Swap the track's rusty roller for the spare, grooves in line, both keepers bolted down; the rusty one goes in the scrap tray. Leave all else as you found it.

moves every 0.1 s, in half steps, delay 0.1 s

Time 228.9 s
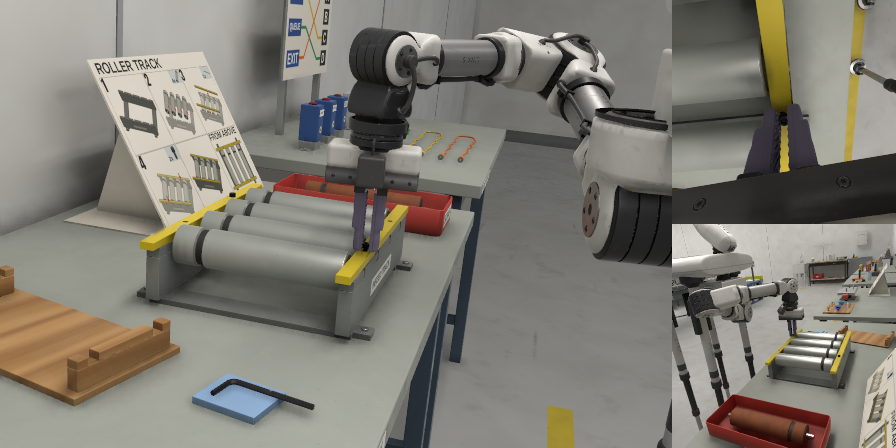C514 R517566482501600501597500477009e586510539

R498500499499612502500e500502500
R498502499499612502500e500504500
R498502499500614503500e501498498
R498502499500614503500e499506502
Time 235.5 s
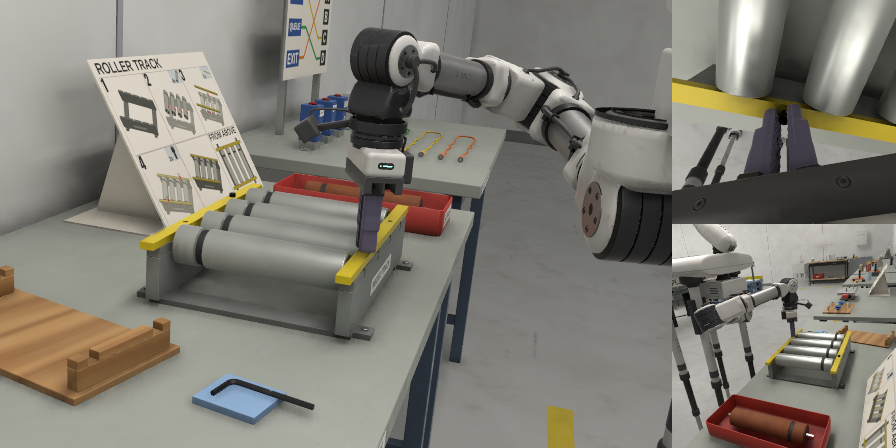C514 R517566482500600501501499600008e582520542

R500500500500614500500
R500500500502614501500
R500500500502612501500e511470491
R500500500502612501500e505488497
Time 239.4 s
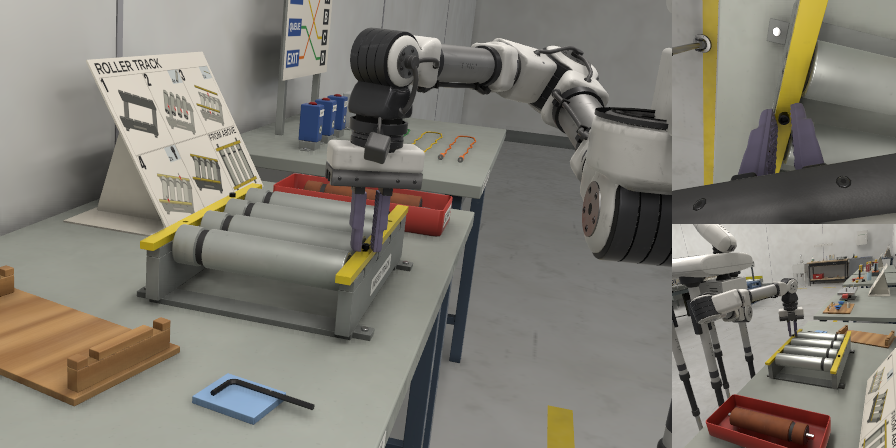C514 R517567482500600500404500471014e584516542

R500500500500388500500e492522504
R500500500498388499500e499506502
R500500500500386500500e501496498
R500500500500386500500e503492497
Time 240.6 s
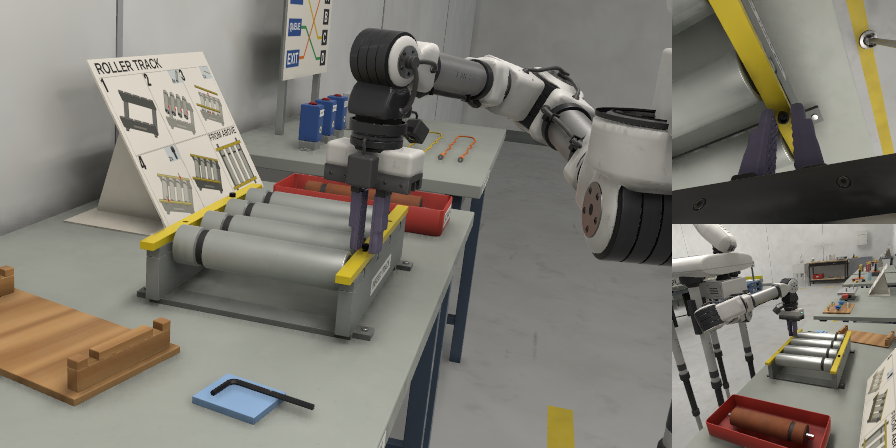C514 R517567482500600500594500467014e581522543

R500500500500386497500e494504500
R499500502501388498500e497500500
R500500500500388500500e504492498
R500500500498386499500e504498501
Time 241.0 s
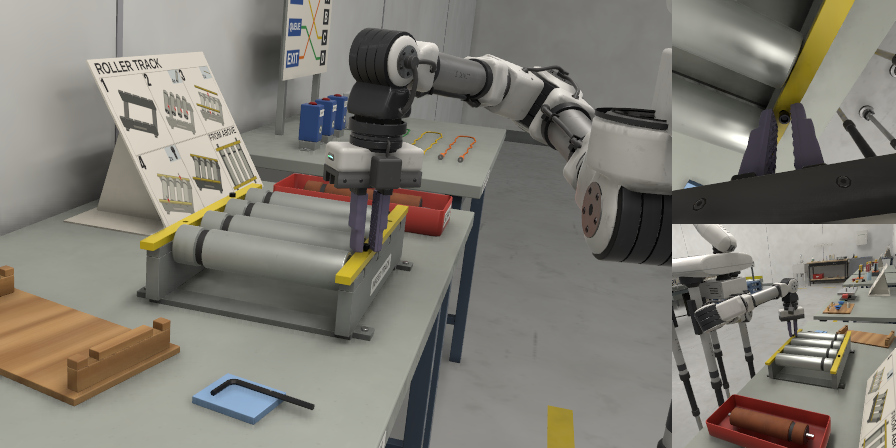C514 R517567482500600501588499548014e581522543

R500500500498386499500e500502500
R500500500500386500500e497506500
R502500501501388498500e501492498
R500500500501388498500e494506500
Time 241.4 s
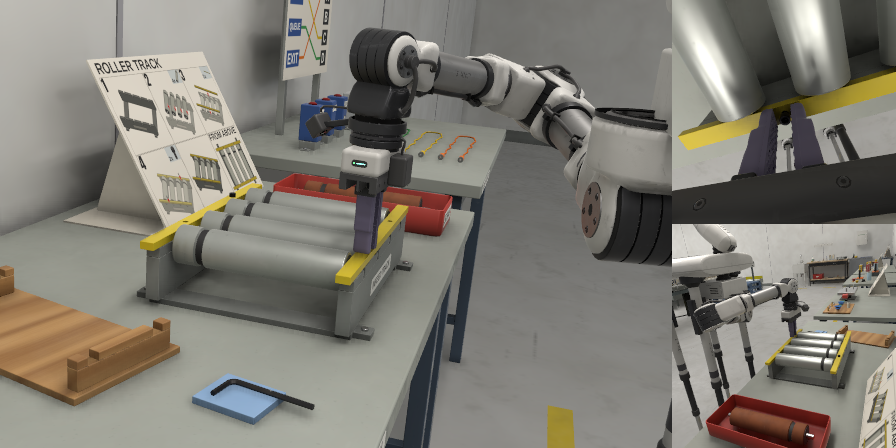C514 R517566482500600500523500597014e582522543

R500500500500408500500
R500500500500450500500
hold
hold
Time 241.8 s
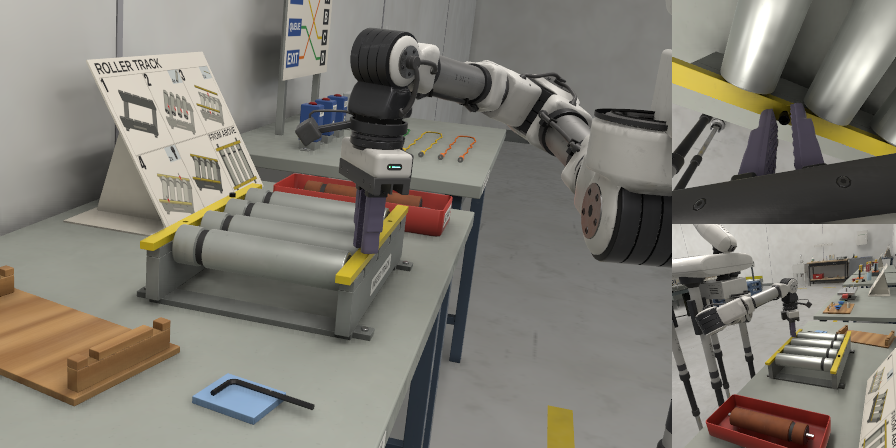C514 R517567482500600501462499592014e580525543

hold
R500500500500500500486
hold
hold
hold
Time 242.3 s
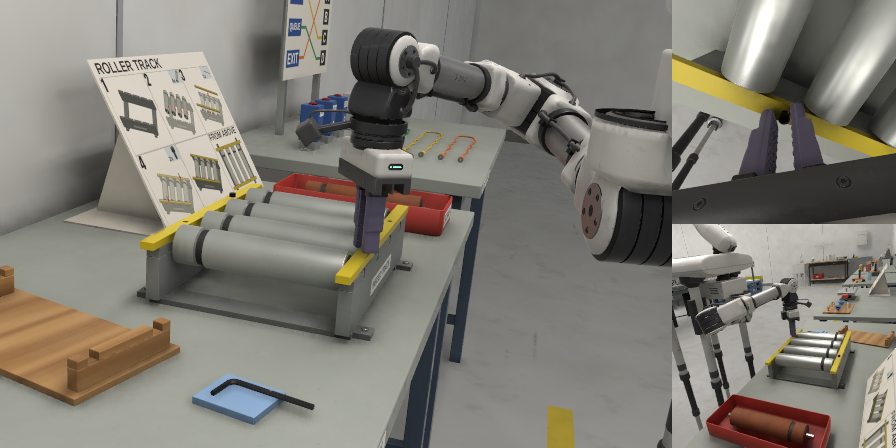C514 R517566482500600501461499592009e580525543

hold
hold
R500500500500522500500
R500500500500566500500
R500500500499600502500e523450491
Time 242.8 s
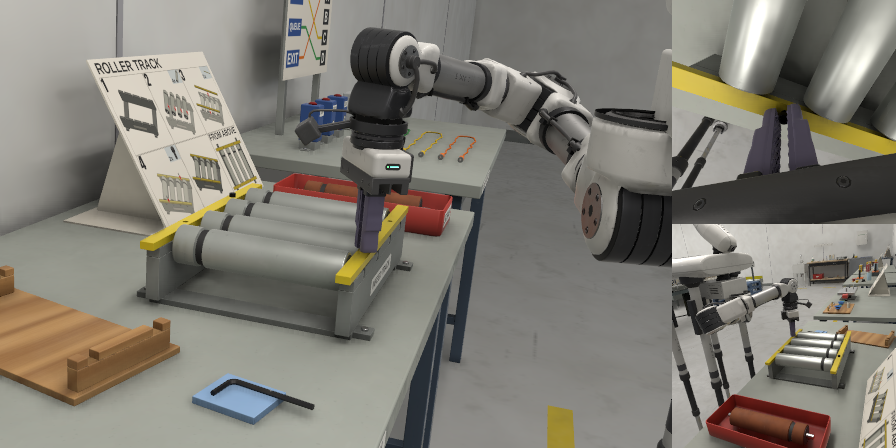C514 R517566482500600501473499596009e580524543

R500500500499610502500
R500500500500612500500
R500500500500614500500
R500500500500614503500e508478491
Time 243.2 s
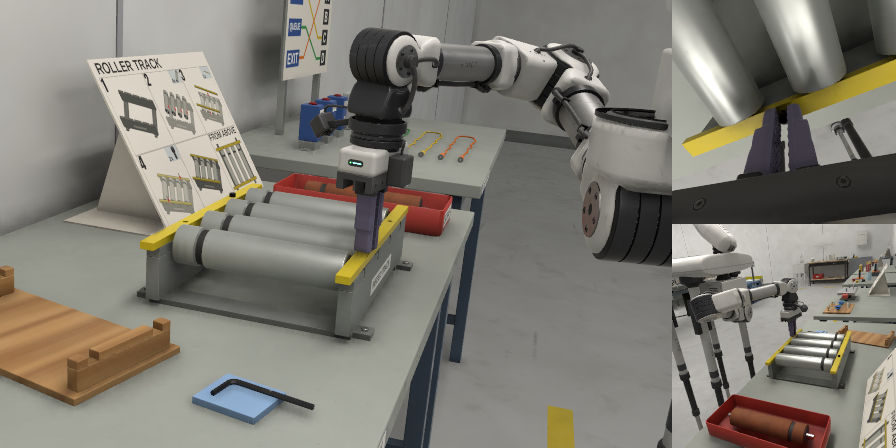C514 R517566482501600501551499586009e585514541

R500500500502612501500e501490496
R500500500500612500500e501496498
R500500500499614502500e499508502
R500500500500614503500e503498500
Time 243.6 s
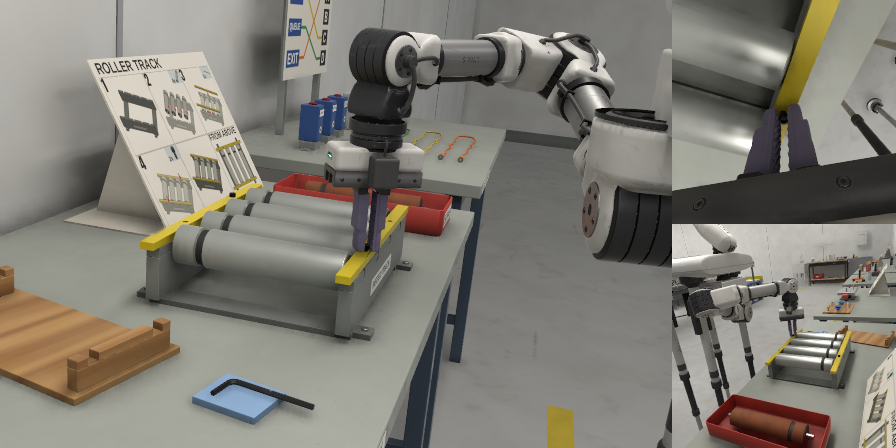C514 R517566482501600501598499519009e586510539

R500500500502614501500e500496500
R500500500502614501500e501496498
R500500500499612502500e503502500
R500500500499612502500e497512503
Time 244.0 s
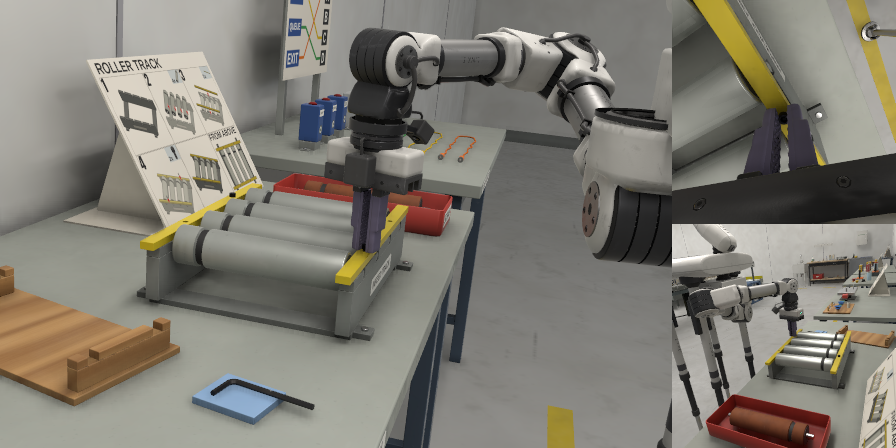C514 R517567482501600501580500440009e586510539

R500500500502614501500e500496500
R500500500502614501500e498498499
R500500500502614501500e501496498
R500500500500614500500e501496498
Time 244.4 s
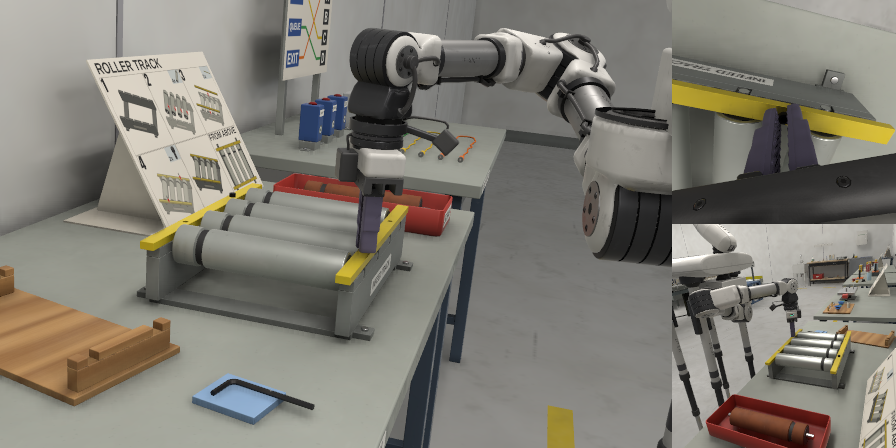C514 R517567482500600501509501400008e586510540

R500500500502614501500e500498500
R500500500502612501500e497506503
R500500500499612502500e499508502
R500500500499614502500e503496497
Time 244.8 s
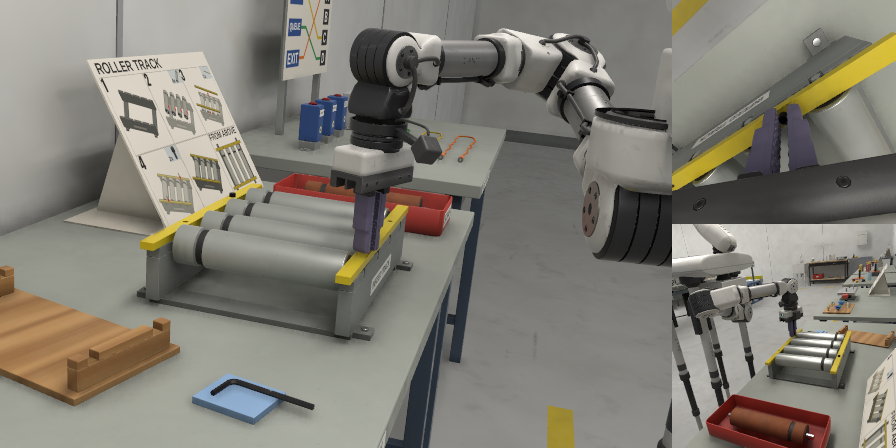C514 R517567482500600501432501426008e586510540

R500500500502614501500e500494497
R500500500502614501500e497500500
R500500500500614500500e501494498
R500500500499592502500
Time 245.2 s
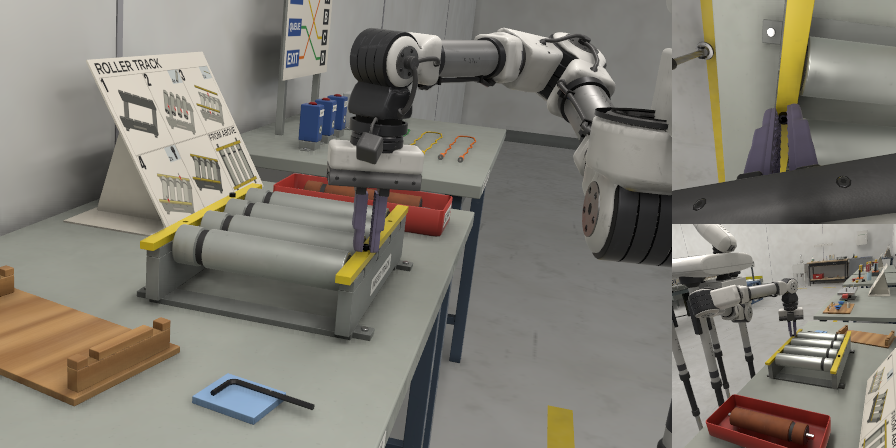C514 R517567482500600501400500501008e586510539

R500500500500548500500
R500500500500514500500
hold
hold
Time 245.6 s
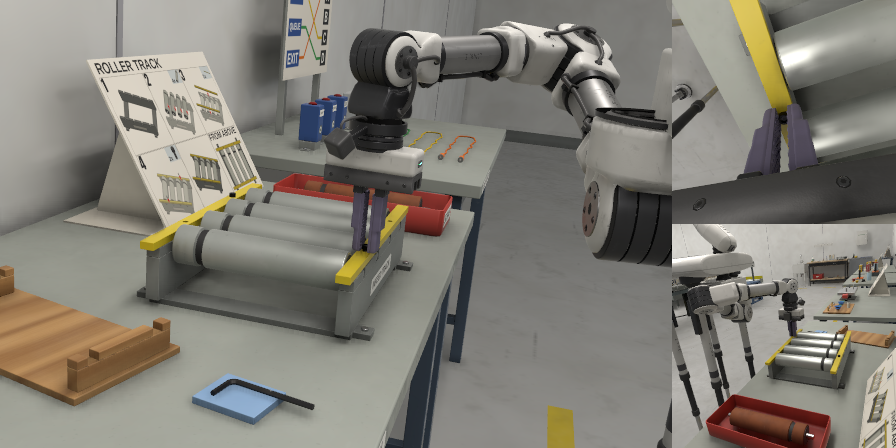C514 R517567482500600501406500533008e587506538

R500500500500500500515
R500500500500500500506
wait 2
R500500500500478500500
R500500500500434500500
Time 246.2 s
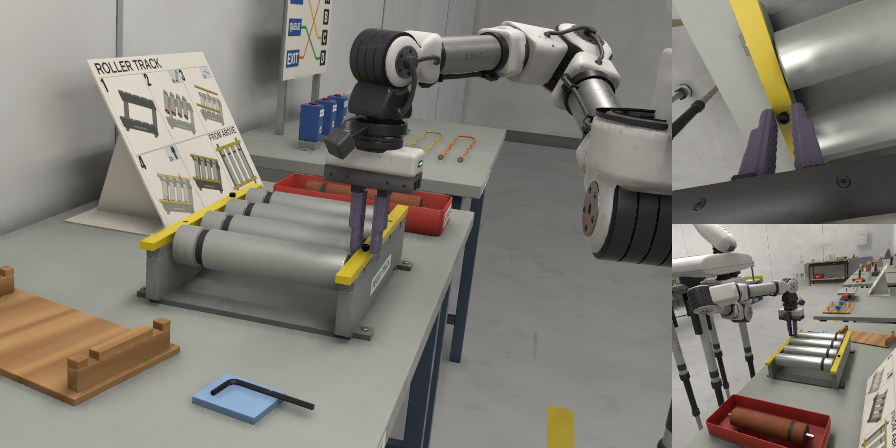C514 R517567482500600501406500533014e587506538

R500500500500400500500e482556519
R498500499500388500500
R498500499501388498500
R500500500501388498500
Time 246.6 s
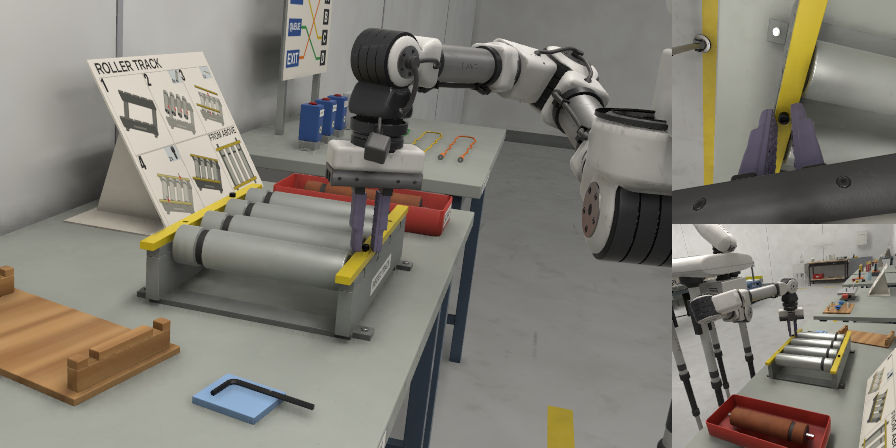C514 R517567482500600500404500471014e584516541

R500500500500386497500e491526508
R500500500498386499500e499506502
R500500500500388500500e503496500
R500500500500388500500e502502501
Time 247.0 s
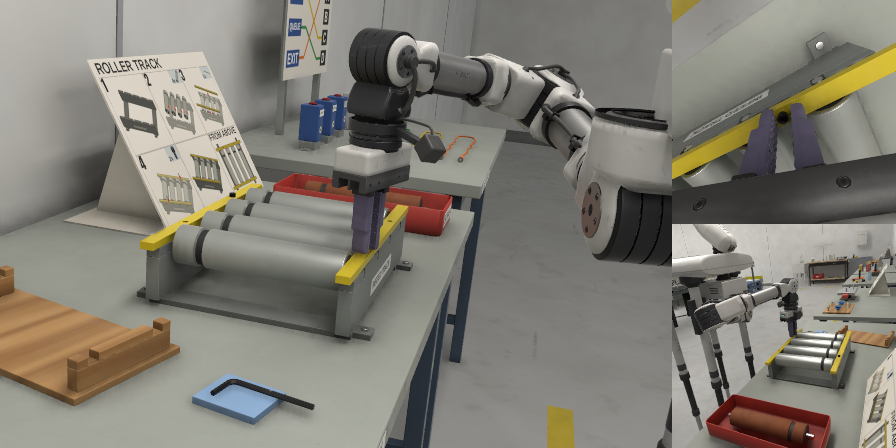C514 R517566482500600500457501410014e581522543

R500500500500386500500e500502500
R500500500500386500500e501496498
R500500500501386498500e500502503
R500500500501386498500e502498501
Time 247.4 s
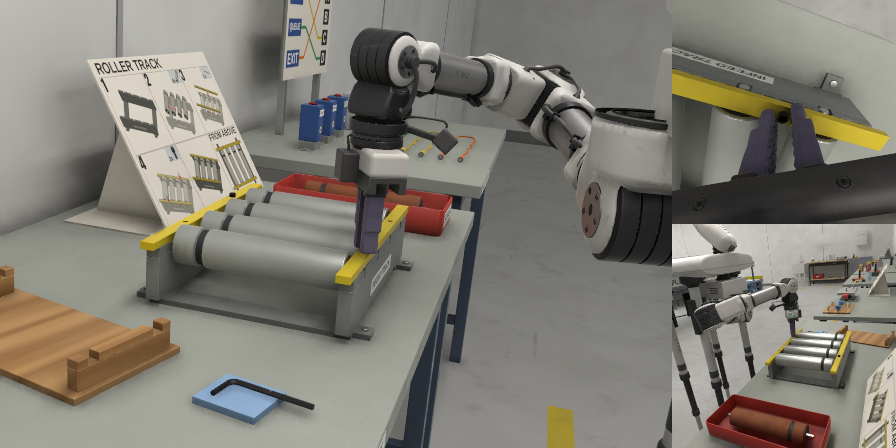C514 R517566482500600501538501408014e582522543

R500500500498386499500e500504500
R500500500498388499500e503498500
R500500500498388499500e497506500
R500500500501386498500e502496501
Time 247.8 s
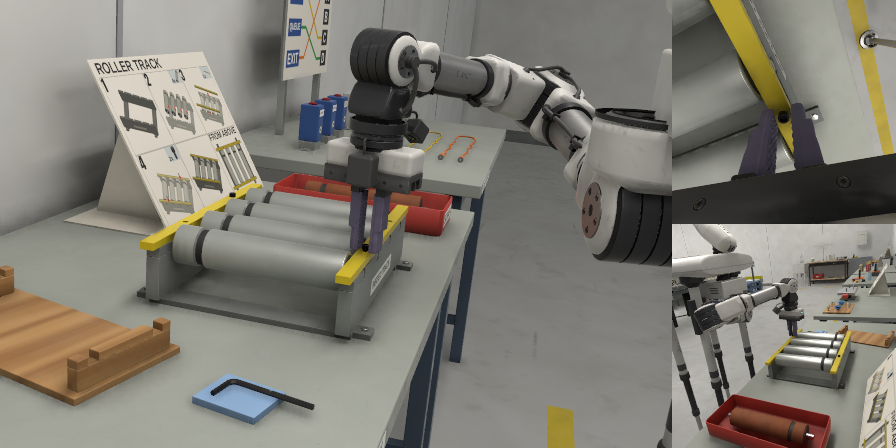C514 R517567482500600500594500467014e582522543

R500500500500386500500e498500499
R500500500500386500500e503496500
R500500500498386499500e497506500
R500500500501388498500e496500499
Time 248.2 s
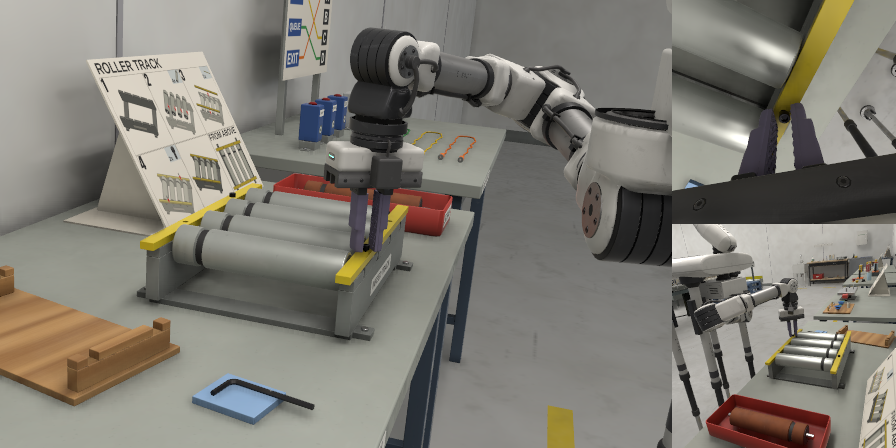C514 R517567482500600501588500548014e582522543

R500500500500388500500e503492497
R500500500500386500500e501496498
R502500501500386497500e497502500
R500500500500386497500e496506502
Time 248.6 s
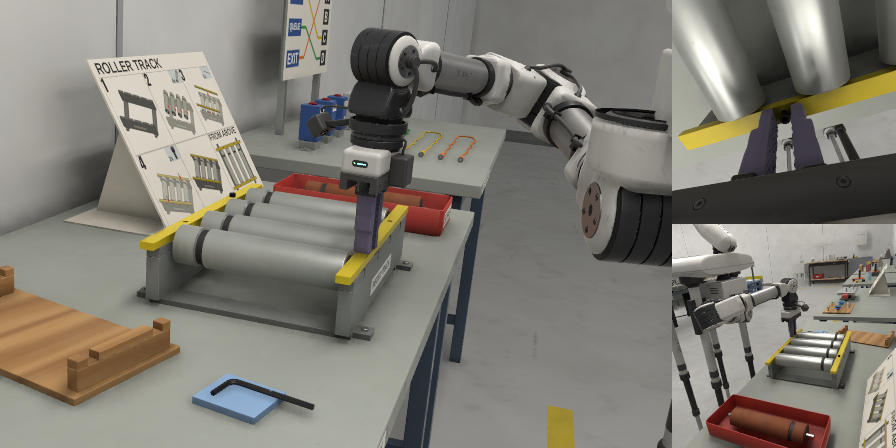C514 R517566482500600501524499597014e582522543

R500500500500408500500
R500498500500452500500
R500500500500486500500
hold
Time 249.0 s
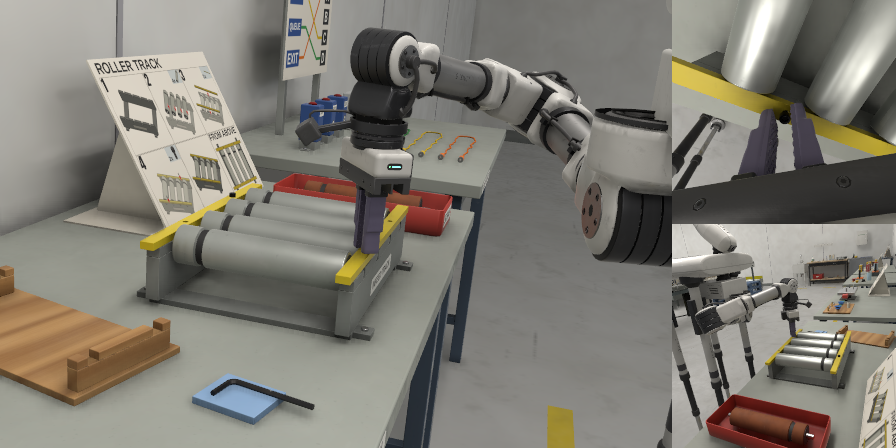C514 R517566482500600501462500592014e581525543

R500500500
R500500500500500500486
hold
R500500500
hold
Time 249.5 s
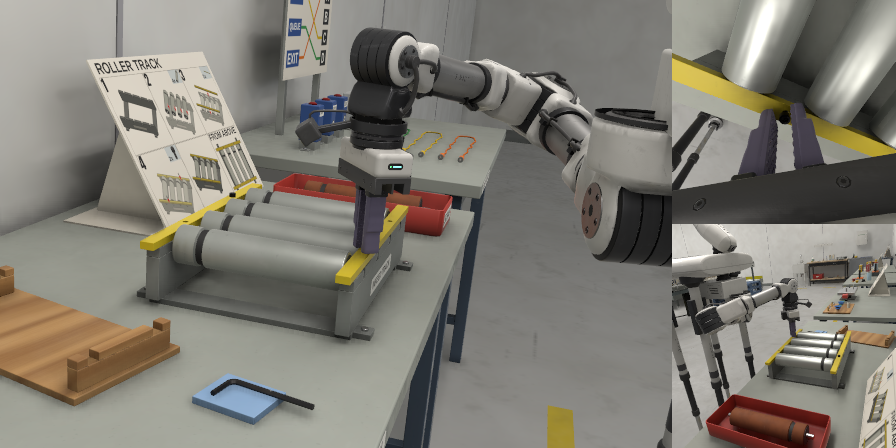C514 R517566482500600501461500592014e580525543

hold
hold
R500500500500522500500
R500500500500566500500
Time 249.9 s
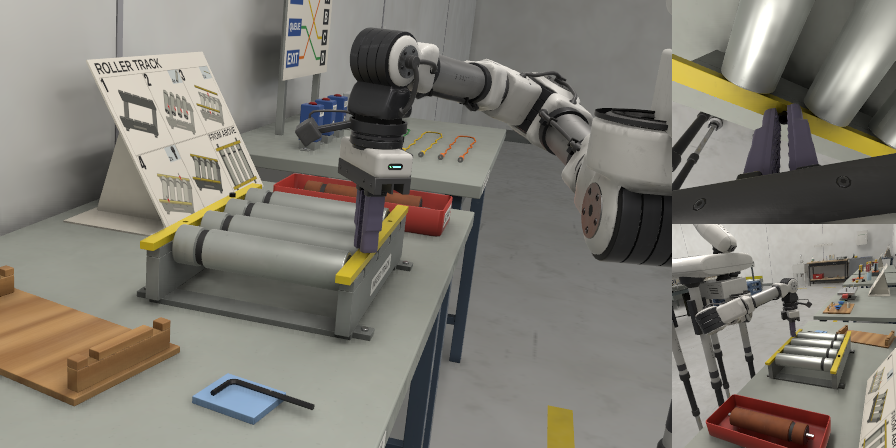C514 R517566482500600501462499593009e580525543

R500500500500600500500
R500500500502612501500e520440486
R500500500502612501500
R500500500500612503500
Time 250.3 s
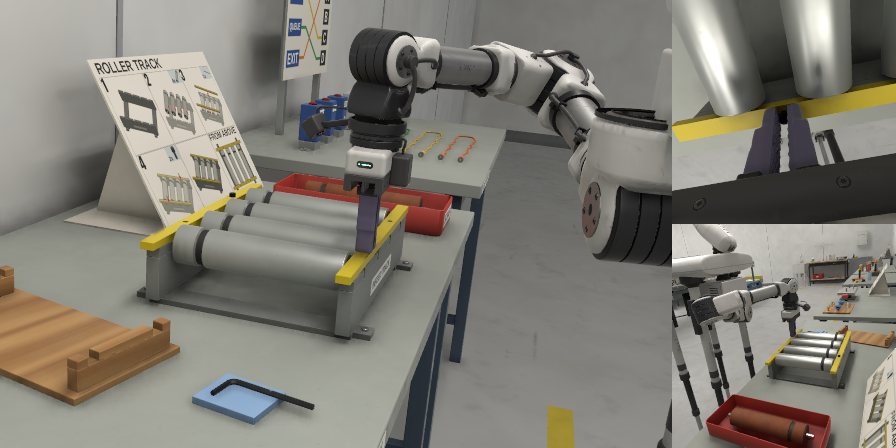C514 R517567482500600501533499594009e584516541

R500500500499614502500e509478492
R500500500499614502500e500504500
R500500500500612500500e500500500
R500500500500612500500e499504502
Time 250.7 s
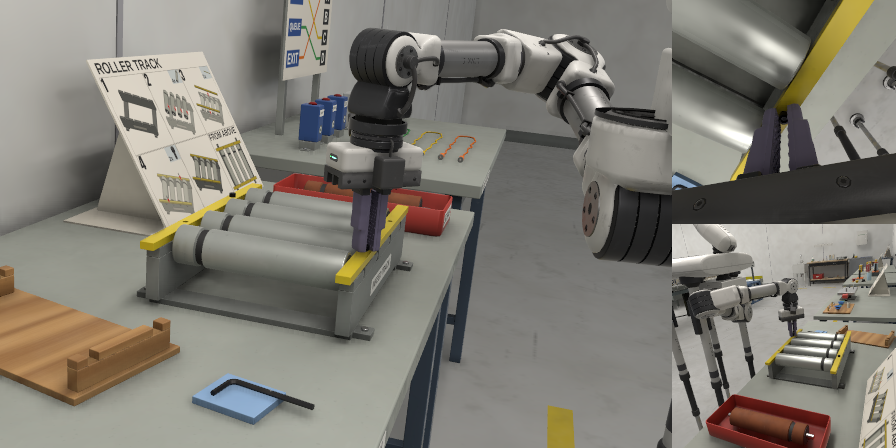C514 R517567482500600501592499539009e586510540

R498500499502614501500e499500502
R498500499502614501500e500498500
R498500499500614503500e502502501
R498500499500614503500e503498500
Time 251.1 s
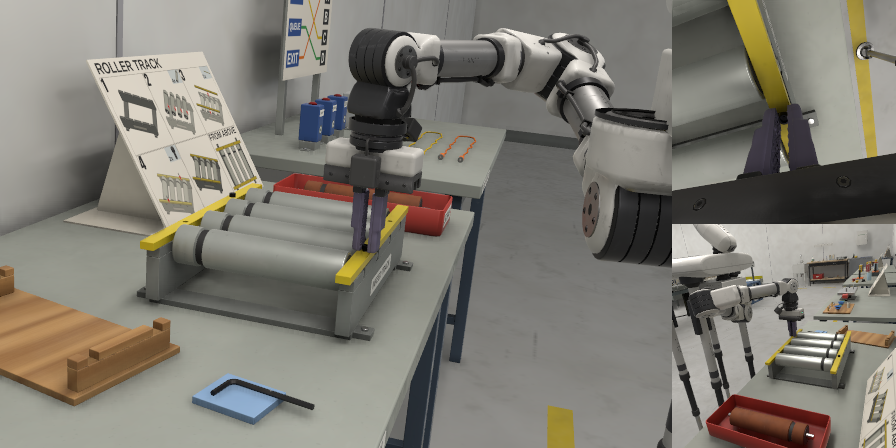C514 R517567482501600501591500458009e586510539

R498500499500612503500e503502503
R498500499500612503500e500502500
R498500499500614503500e500500500
R498500499499614502500e499504502
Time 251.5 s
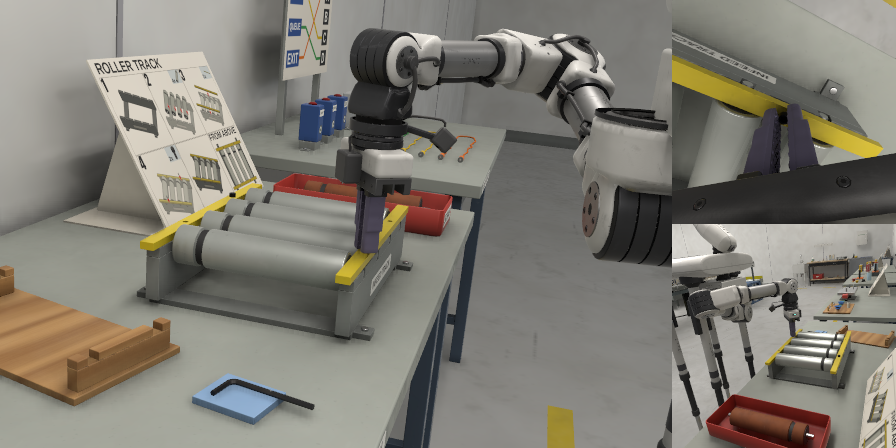C514 R517567482500600501530501405009e586510540

R498500499500614500500e502498501
R498500499500614500500e497502500
R500500500502614501500e500500500
R499500502502612501500e500500500
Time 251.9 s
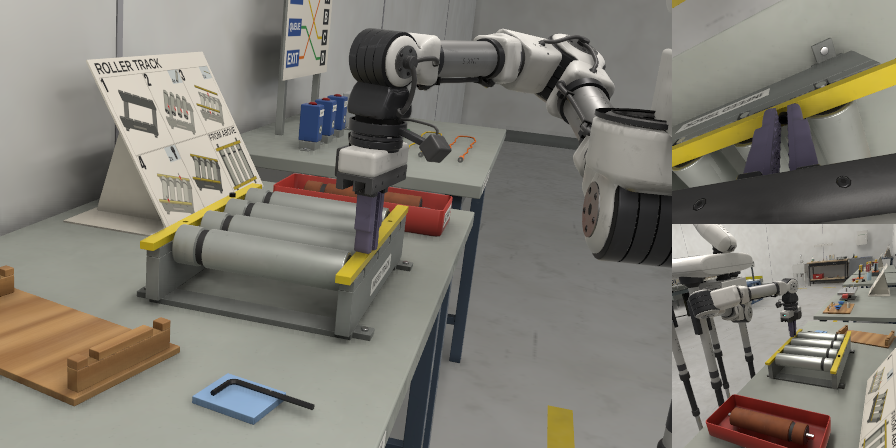C514 R517567482501600500449501414009e586510540

R499500502502612501500e499502502
R499500502502614501500e501496498
R500500500500614503500e500502500
R500500500500614503500e502490494
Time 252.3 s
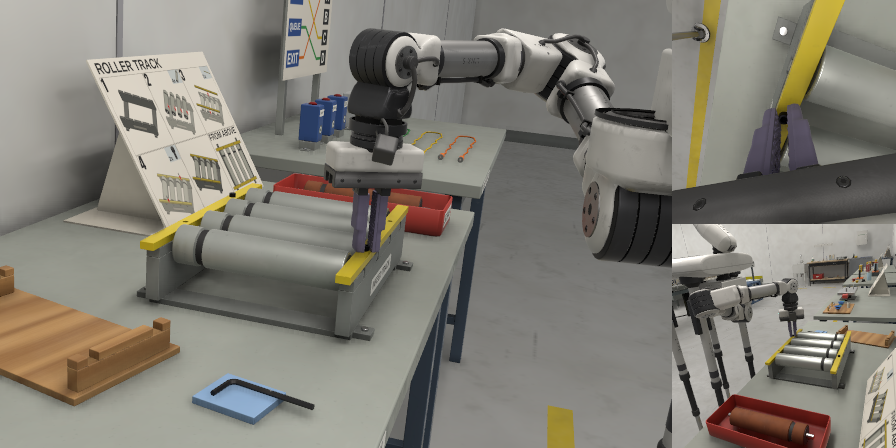C514 R517567482500600501402501480009e586510539

R500500500500592500500
R500500500500548500500
R499500502500514500500
hold
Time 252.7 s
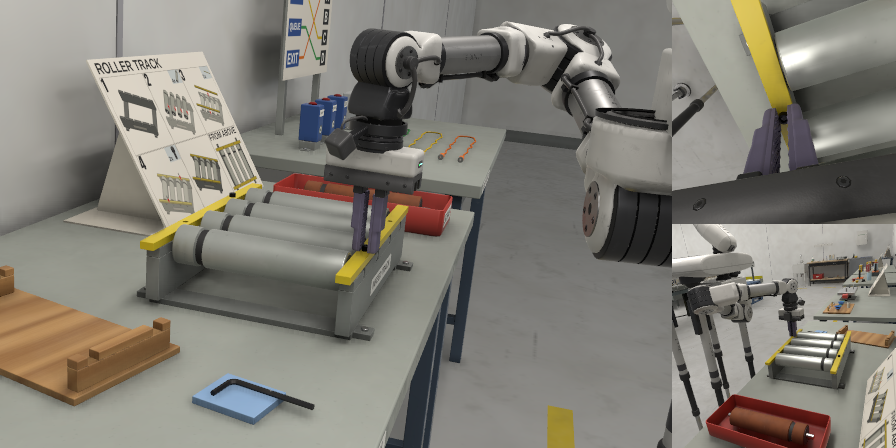C514 R517567482500600501405500533009e587507538

hold
R500500500500500500514
R500500500500500500505
hold
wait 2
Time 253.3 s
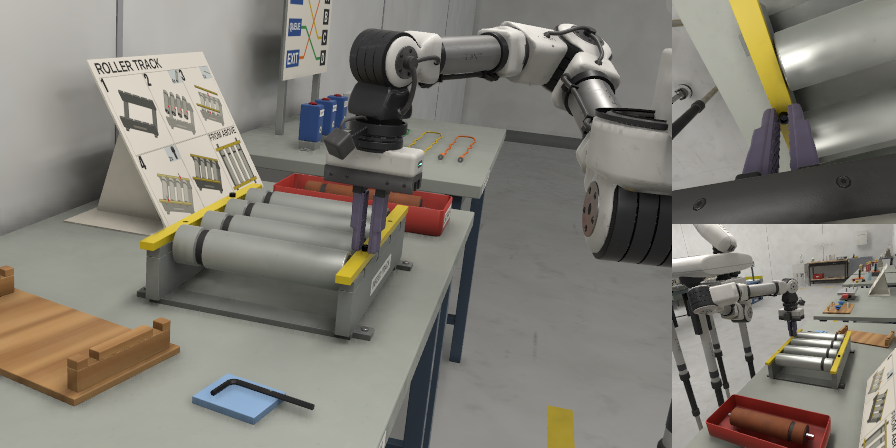C514 R517567482500600501406500533017e587507538

hold
hold
hold
R500500500500478500500
R500500500500434500500
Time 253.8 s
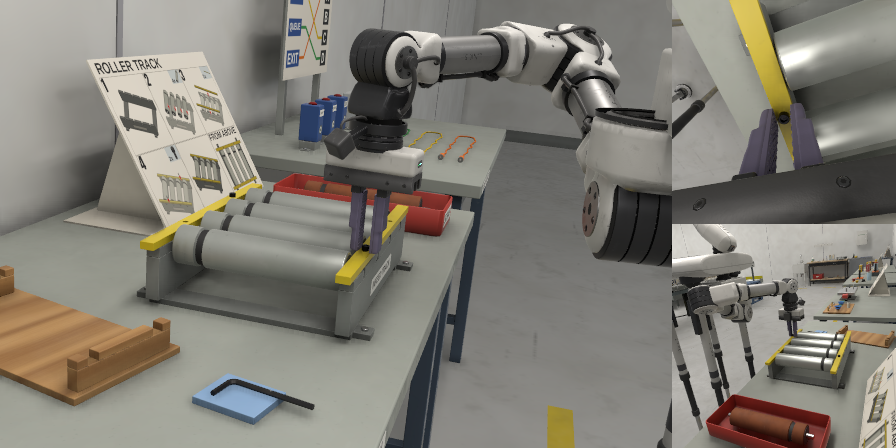C514 R517567482500600501405500531014e587507538

R500500500500400500500
R500500500500388500500e477560517
R500500500501388498500
R498500499501388498500
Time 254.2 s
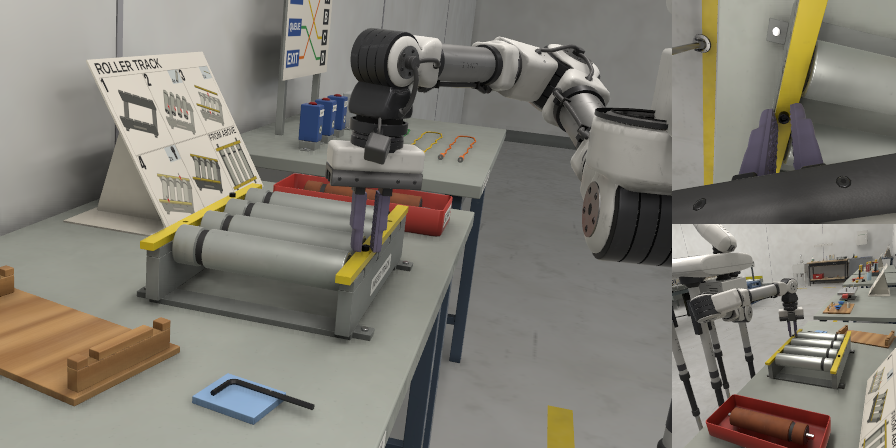C514 R517567482500600500404500471014e584516541

R500500500500386497500e490522505
R500500500498386499500e493518502
R500500500500388500500e500502500
R500500500500388500500e501496498
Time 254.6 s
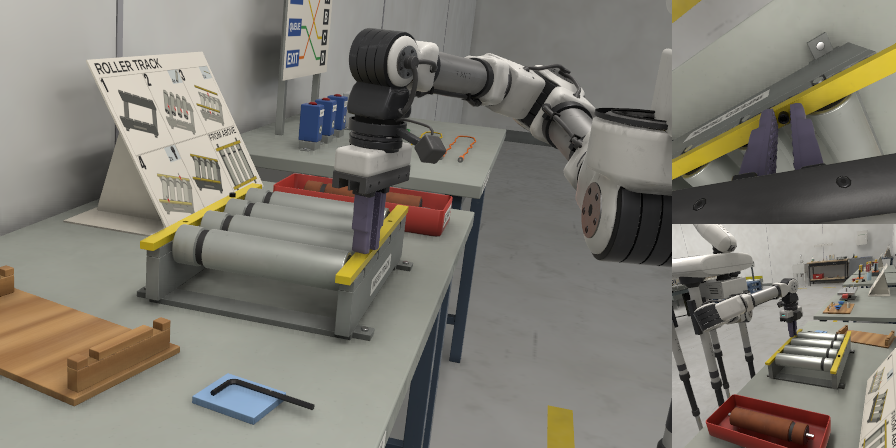C514 R517567482501600501457501410014e581523543

R500500500500386500500e504492498
R500500500498386499500e499506502
R500500500500386500500e502502501
R500500500500386500500e503490497
